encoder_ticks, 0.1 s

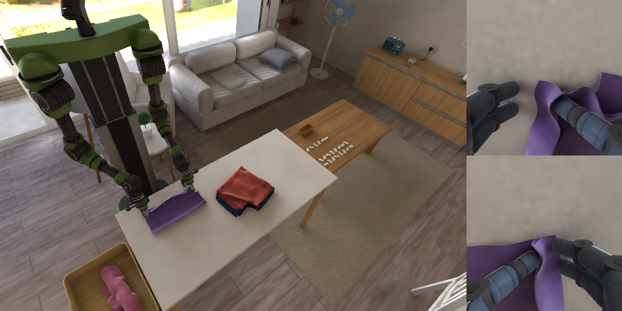R joints -26 -16 94 -23 -48 -140, 375 -108 798, -5 0 -100, -100 5 5, 13, tips 0 -12 145, 12 16 146, -12 19 146. L joints -9 -19 97 -12 -42 -161, 376 190 796, -5 0 -100, 100 7 -5, 33, tips 0 17 144, 12 -32 147, -12 -33 147. Torso joints 756. Base. Camera 1217 -205 2140, -49 45 -75, 62 78 5
1755,1869,3123,1786,1506,450,13,0,-12,145,12,16,146,-12,19,146,1945,1832,3149,1909,1570,220,33,0,17,144,12,-32,147,-12,-33,147,756,0,0,2048

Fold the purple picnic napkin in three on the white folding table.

1756,1871,3119,1789,1506,448,22,0,-14,146,12,24,147,-12,27,147,1946,1835,3144,1912,1568,217,37,0,21,145,12,-33,147,-12,-32,147,756,0,0,2048
